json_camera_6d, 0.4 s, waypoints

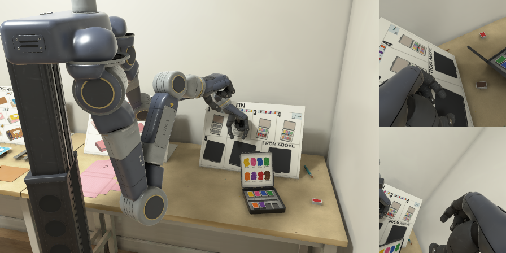R 104 -78 988, 47 58 67, 58 -77 26, 25, tips 15 19 125, 15 75 125, 6 43 74, -10 40 66, -22 39 59. L 201 41 1336, -1 99 17, -100 -2 8, 17, tips 15 -24 124, 15 -69 125, 6 -44 74, -10 -40 66, -21 -39 59. Base. Camera 695, -2 -93 -37
{"right": {"position": [0.104, -0.078, 0.988], "rotation": [-0.662, -0.266, 0.701, 0.583, -0.771, 0.258], "gripper": 0.025, "thumb": [0.015, 0.019, 0.125], "index": [0.015, 0.075, 0.125], "middle": [0.006, 0.043, 0.074], "ring": [-0.010, 0.040, 0.066], "little": [-0.022, 0.039, 0.059]}, "left": {"position": [0.201, 0.041, 1.336], "rotation": [-0.077, 0.169, -0.983, -0.997, -0.018, 0.075], "gripper": 0.017, "thumb": [0.015, -0.024, 0.124], "index": [0.015, -0.069, 0.125], "middle": [0.006, -0.044, 0.074], "ring": [-0.010, -0.040, 0.066], "little": [-0.021, -0.039, 0.059]}, "base": [0.000, 0.000, 0.000]}

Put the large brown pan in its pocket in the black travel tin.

{"right": {"position": [0.104, -0.078, 0.988], "rotation": [-0.662, -0.266, 0.700, 0.583, -0.771, 0.258], "gripper": 0.025, "thumb": [0.015, 0.018, 0.125], "index": [0.015, 0.074, 0.125], "middle": [0.006, 0.044, 0.074], "ring": [-0.010, 0.041, 0.066], "little": [-0.021, 0.038, 0.059]}, "left": {"position": [0.264, 0.177, 1.288], "rotation": [-0.311, 0.075, -0.947, -0.947, -0.108, 0.303], "gripper": 0.020, "thumb": [0.015, -0.022, 0.125], "index": [0.015, -0.071, 0.126], "middle": [0.006, -0.043, 0.074], "ring": [-0.010, -0.040, 0.067], "little": [-0.021, -0.039, 0.059]}, "base": [0.000, 0.000, 0.000]}
